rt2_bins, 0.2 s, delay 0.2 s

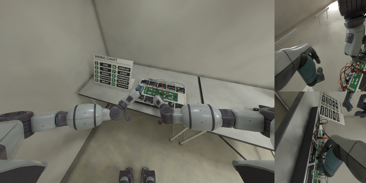R 588 -221 71, 59 -56 -58, 74 67 10, 0, tips 24 43 134, 27 68 137, 9 56 78. L 594 -19 201, 87 -37 -34, -10 53 -84, 6, tips 24 -39 133, 27 -77 135, 9 -54 93. Base. Head 0 51. Camera 133 0 741, 63 0 -78, 0 -100 0

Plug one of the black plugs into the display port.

0 128 129 128 128 128 128 254 128 129 127 129 127 127 128 128 128 128 128 128 128 128 128 241 128 128 128 128 128 128 128 128 128 128 128 128 128 128
